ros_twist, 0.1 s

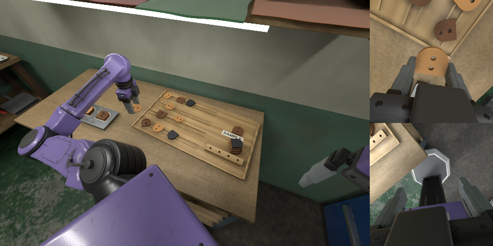R 326 -66 328, 0 0 -100, 0 -100 0, 94. L 239 601 98, 0 -1 -100, -76 -65 1, 53. Base. Head 50 51. Camera 99 58 597, 41 48 -78, 77 -64 0

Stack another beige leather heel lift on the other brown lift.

right_twist: {linear: {x: 0.000, y: 0.000, z: 0.000}, angular: {x: 0.00, y: 0.00, z: 0.00}}
right_gripper: {position: 0.094}
left_twist: {linear: {x: -0.183, y: 0.159, z: -0.010}, angular: {x: 0.07, y: -0.01, z: 1.83}}
left_gripper: {position: 0.043}
cmd_vel: {linear: {x: 0.000, y: 0.000}, angular: {z: 0.00}}
head: {pan: 0.00, tilt: 0.00}
